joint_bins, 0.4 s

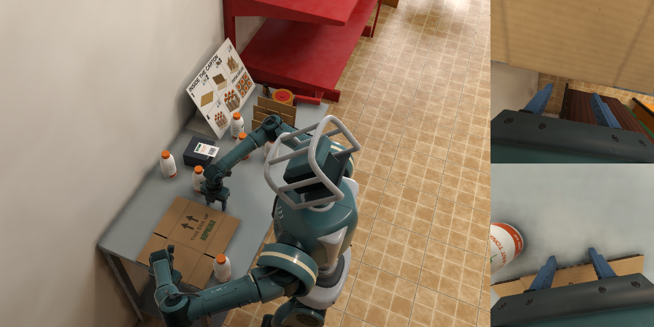R joints 71 33 -94 93 -107 77 -26, 456 -134 877, 0 0 -100, -100 3 0, 61. L joints 87 44 -119 90 -93 59 -44, 472 253 863, 0 0 -100, -100 3 0, 71. Torso joints 475. Base. Camera -73 765 2432, 25 -58 -78, -92 -39 -1

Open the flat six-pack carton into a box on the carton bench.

126 128 127 126 127 126 127 141 128 128 128 128 128 128 128 165 128 128 128 128
